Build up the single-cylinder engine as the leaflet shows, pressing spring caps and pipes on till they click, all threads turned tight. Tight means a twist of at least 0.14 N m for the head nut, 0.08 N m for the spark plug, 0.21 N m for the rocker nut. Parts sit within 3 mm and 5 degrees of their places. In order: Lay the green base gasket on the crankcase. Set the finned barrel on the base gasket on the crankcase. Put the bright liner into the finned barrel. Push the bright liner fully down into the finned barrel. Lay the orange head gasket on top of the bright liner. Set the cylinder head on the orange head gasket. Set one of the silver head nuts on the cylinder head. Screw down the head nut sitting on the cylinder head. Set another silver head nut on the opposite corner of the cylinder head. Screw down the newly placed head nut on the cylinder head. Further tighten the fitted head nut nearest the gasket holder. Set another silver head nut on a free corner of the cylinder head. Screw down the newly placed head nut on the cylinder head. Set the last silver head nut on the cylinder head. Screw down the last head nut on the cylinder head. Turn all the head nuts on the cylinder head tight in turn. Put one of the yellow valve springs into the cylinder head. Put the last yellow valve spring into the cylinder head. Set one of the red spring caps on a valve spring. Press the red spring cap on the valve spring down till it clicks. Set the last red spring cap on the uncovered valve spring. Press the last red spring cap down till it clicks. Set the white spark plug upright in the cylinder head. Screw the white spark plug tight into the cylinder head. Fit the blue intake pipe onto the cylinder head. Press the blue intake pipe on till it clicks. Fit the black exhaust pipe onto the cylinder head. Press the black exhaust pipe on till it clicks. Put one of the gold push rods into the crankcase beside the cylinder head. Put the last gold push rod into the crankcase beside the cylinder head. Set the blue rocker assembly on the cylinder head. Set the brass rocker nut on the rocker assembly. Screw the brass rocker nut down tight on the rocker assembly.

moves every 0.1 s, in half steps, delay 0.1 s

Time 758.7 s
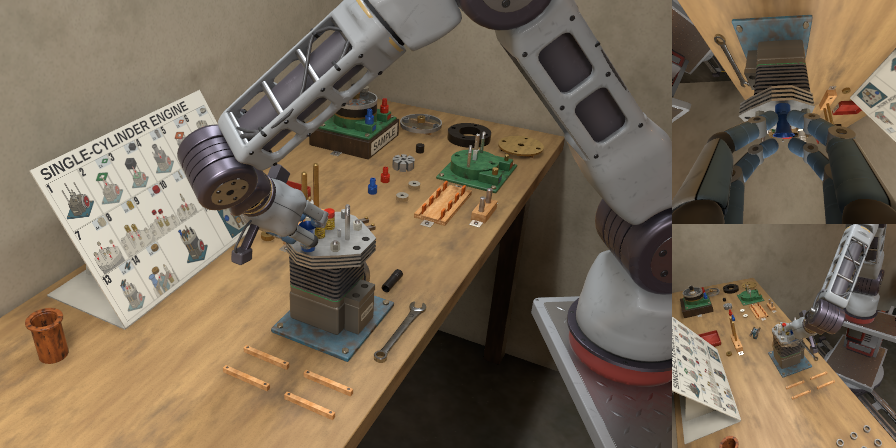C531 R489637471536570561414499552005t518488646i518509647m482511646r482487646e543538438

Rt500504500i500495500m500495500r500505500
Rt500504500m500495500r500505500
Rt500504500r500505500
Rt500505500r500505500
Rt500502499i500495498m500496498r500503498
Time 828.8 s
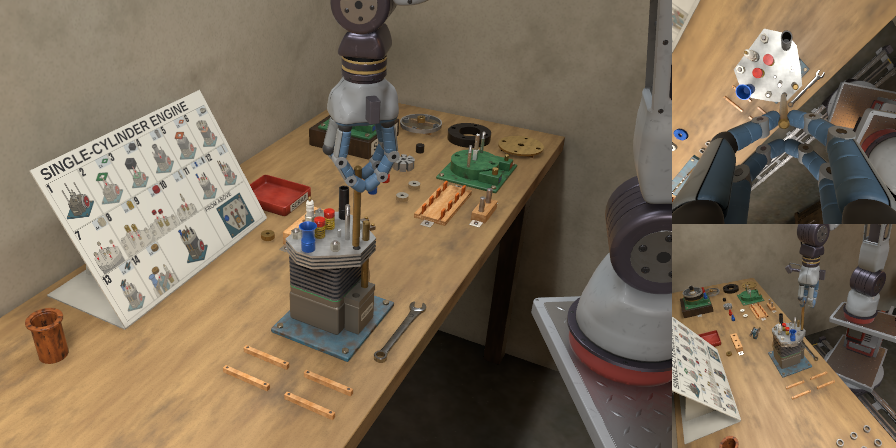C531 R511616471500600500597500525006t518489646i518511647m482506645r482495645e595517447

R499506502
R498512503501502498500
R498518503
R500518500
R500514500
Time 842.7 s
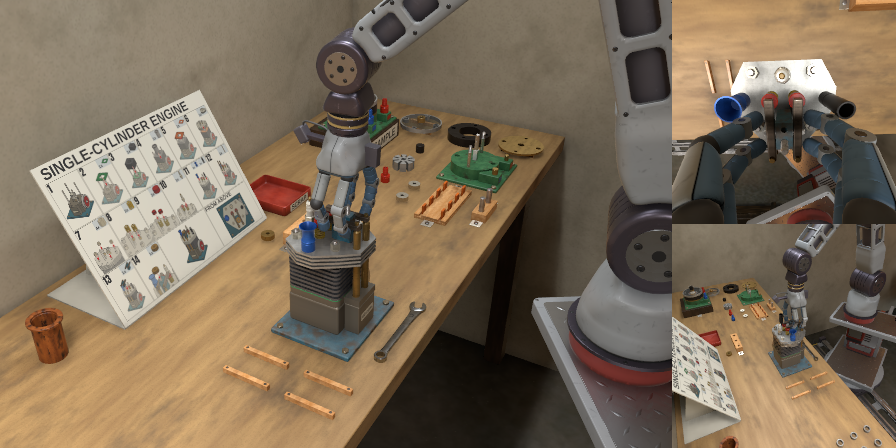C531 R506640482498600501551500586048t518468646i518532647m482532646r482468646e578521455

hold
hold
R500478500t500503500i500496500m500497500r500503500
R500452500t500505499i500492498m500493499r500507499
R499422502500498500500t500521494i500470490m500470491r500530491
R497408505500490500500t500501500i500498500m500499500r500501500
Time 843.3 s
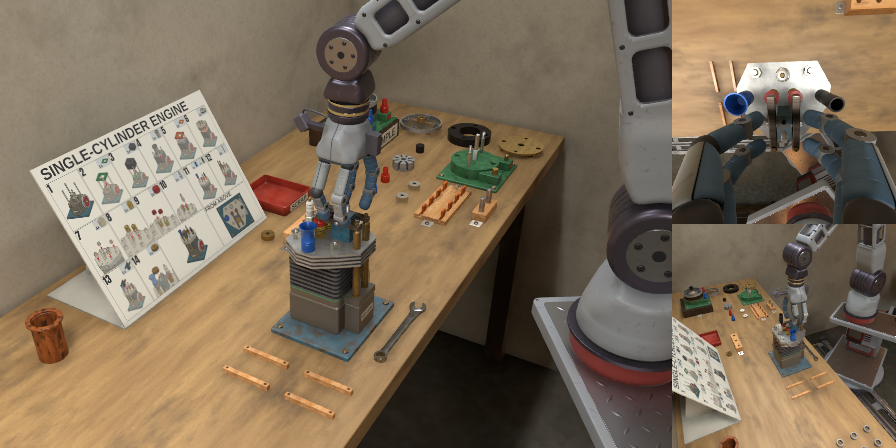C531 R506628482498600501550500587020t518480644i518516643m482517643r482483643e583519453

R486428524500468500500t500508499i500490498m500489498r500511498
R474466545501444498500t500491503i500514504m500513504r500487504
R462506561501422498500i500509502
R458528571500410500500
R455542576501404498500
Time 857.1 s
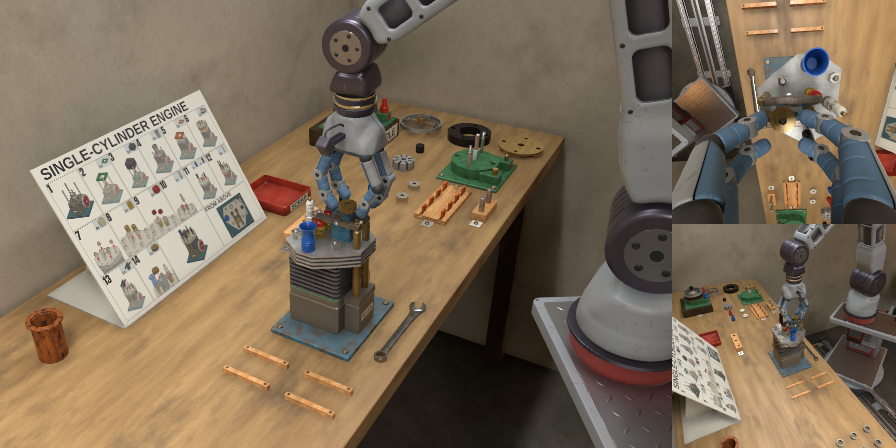C531 R508634486501600500406501533033t518475647i518525647m482525647r482476647e581520455

R481500499500376500500
R483500493500376500500
R482500490500376500500
R486500488500376500500
R490500486500376500500
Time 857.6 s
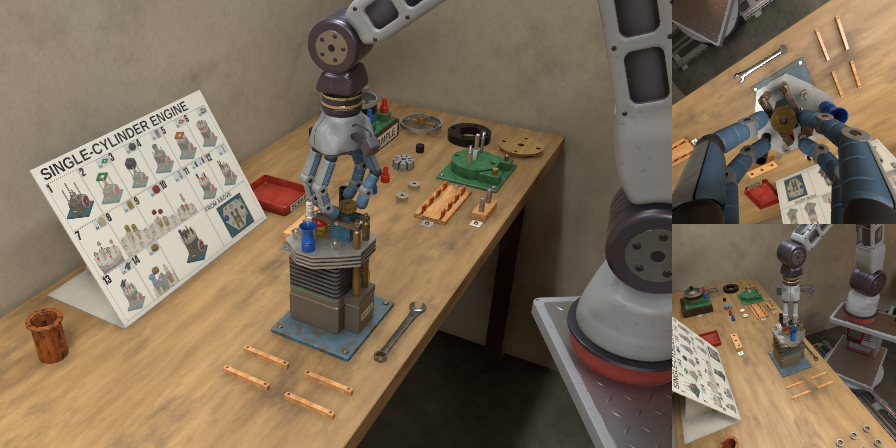C531 R504634485501600500429500430033t518476647i518525647m482525647r482476647e577521455

R493500483500376500500
R496500481500376500500
R501500481500376500500
R505500482500376500500
R509500484500376500500
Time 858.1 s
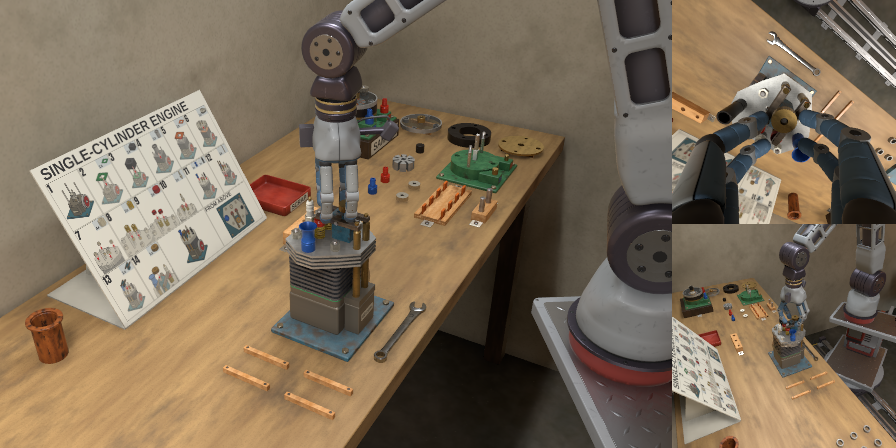C531 R503634480501600500542500409033t518476647i518525647m482525647r482476647e578521454

R512500486500384500500
R507500493500426500500
R504500498500472500500
hold
R500500500
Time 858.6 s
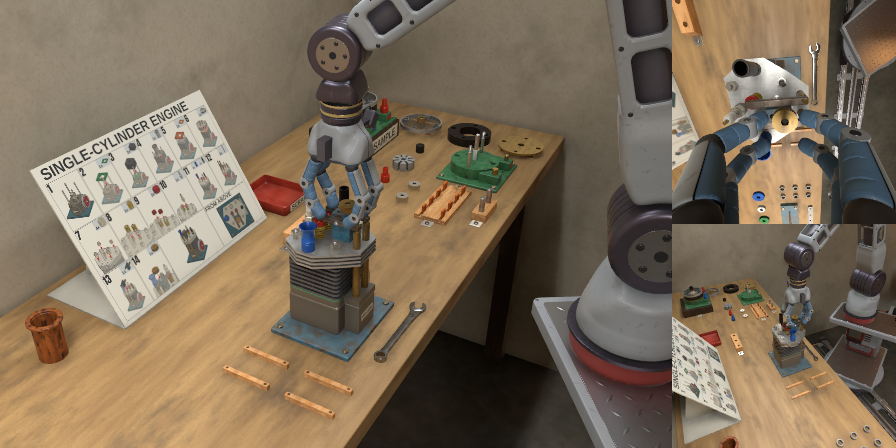C531 R504634478501600500583499445033t518476647i518525647m482525647r482476647e580520453

hold
hold
R500500500500506500500t500504500i500496500m500496500r500504500
R499500502500518500500t500505500i500494500m500495500r500505500
R494500505500550500500t500501500i500498500m500499500r500501500
R490500510500582500500t500512496i500482494m500482494r500518494
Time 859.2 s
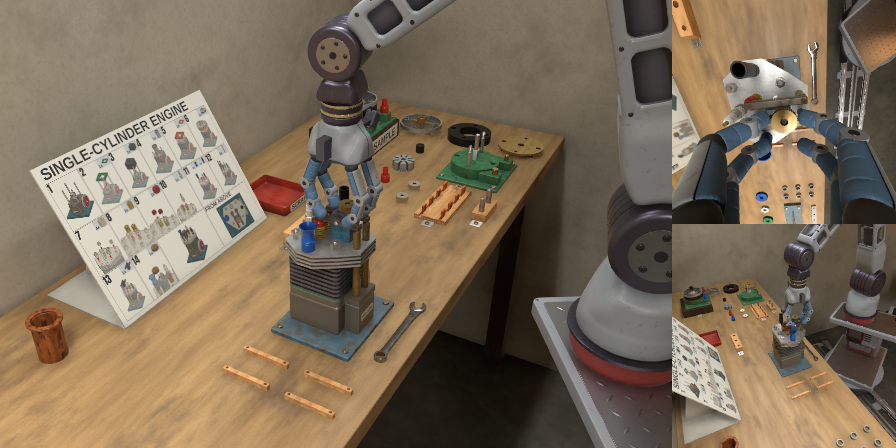C531 R504634479501600500573500432026t518479647i518522647m482521647r482479647e579520453

R491500513499606502500t500522490i500467484m500468485r500531485
R493500517499618502500t500527487i500461478m500463479r500537479
R495500518500622500500t500521490i500467483m500480489r500520489
R499500519500622500500t500517494i500473489m500490496r500511496
R505498518500624500500t500512497i500480493m500496500r500504500
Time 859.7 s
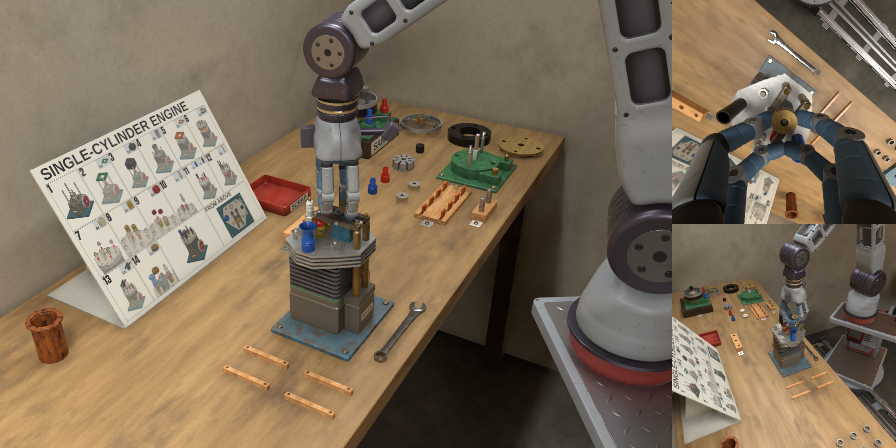C531 R503634482501600500490500400021t518482645i518519646m482505640r482495640e577521455

R507498517500624500500t500509498i500485495m500500501r500500501
R510500514500624500500t500507498i500488496m500503501r500497501
R514500512500624500500t500505498i500491497m500505502r500495502
R516500509500624500500t500505498i500493498m500506502r500494502
R518500505500624500500t500504498i500494498m500506502r500494502
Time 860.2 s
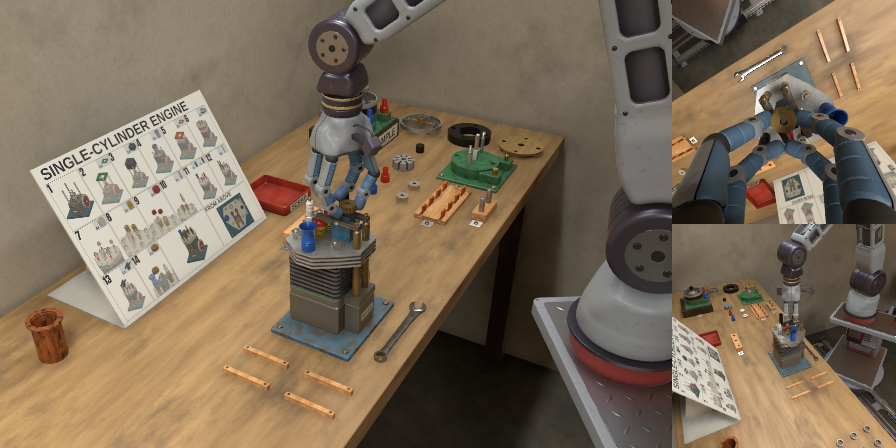C531 R505634486501600500406501465022t518481647i518519647m482509643r482491643e579521455

R519500501500624500500t500504499i500496499m500505502r500495502
R518500495500624500500t500503499
R516500491500624500500i500497499m500503501r500497501
R515500489500624500500
R510500485500624500500
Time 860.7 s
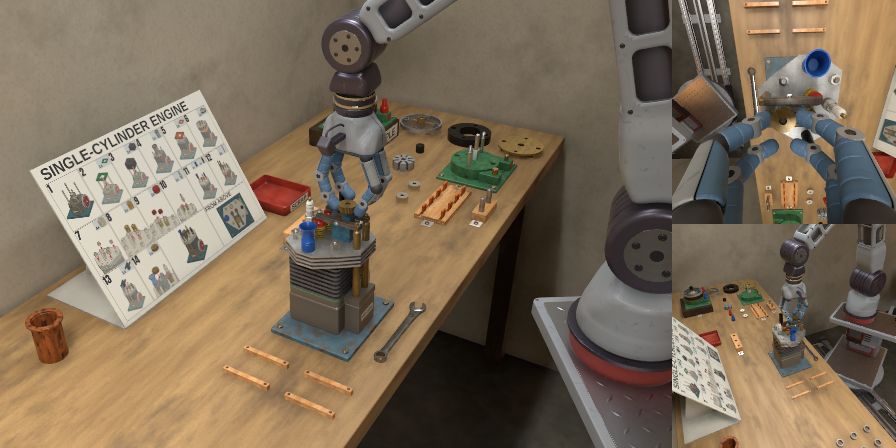C531 R510634485501600500435501576024t518480647i518520647m482516646r482485646e583519454

R507500483500624500500t500503499m500501500
R503500482500626500500t500504499
R500500483500626500500i500495499m500498500r500501500
R495500482500624500500t501506498i500494498m500497499r500503499
R491500484500624500500
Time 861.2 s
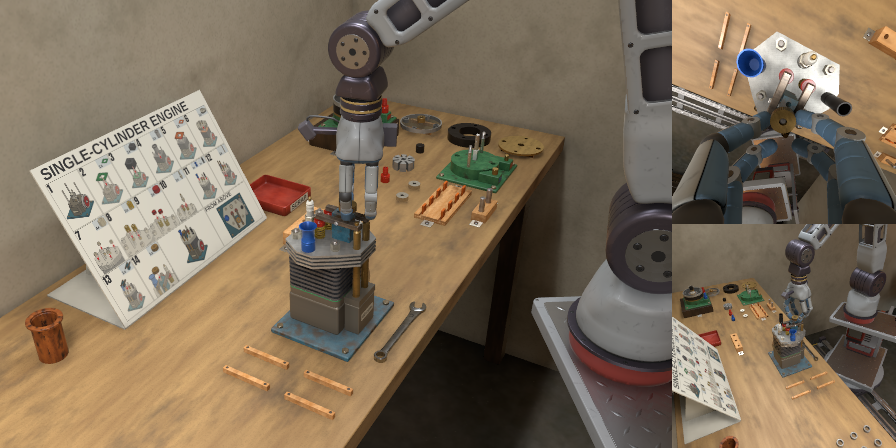C531 R511634480501600500529500596024t518480647i518519647m482516646r482484646e584519452

R487500486500624500500i500495499
R485500490500624500500t500504499i500496499m500501500r500499500
R483500493500624500500r500498501
R485500494500616500500t500503499i500496499m500502501
R489500498500576500500i500497499m500502501r500498501
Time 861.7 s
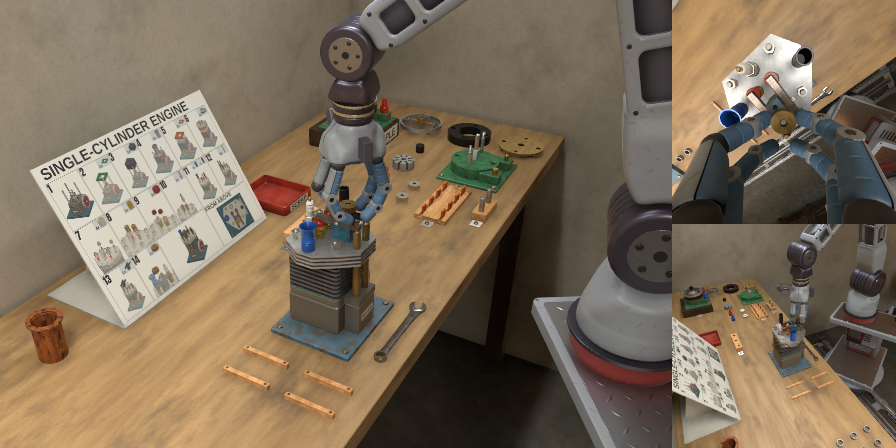C531 R508634478501600500599499517024t518480646i518520647m482515645r482485645e582520452

hold
R498500499500506500500
Rm500501500r500499500
Rt500502500
R500500500500498500500i500497499
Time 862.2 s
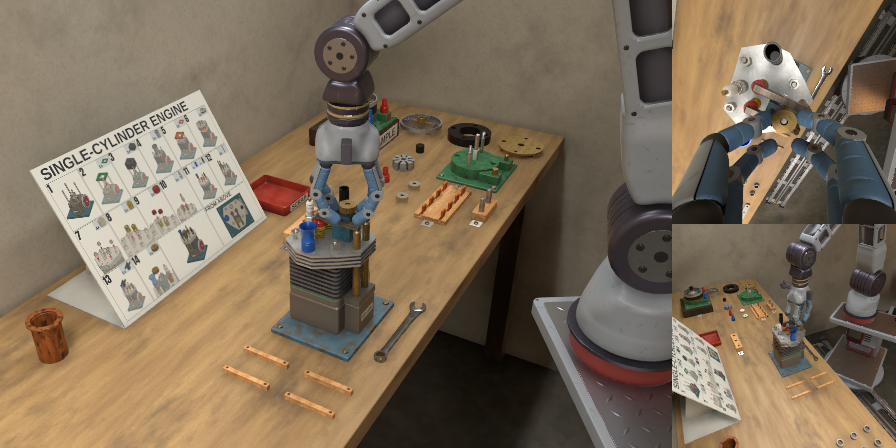C531 R507634477501600500600499494024t519480646i518521647m482516646r482484646e581520452

R502500501500492500500t500501500i500499500
R503500499500480500500t500500499i500501500
R507500500500450500500t500499500
R513500502500420500500t500499500i500501500m500501500r500499500
R517500507500396500500t500498500i500501500m500502500r500498500
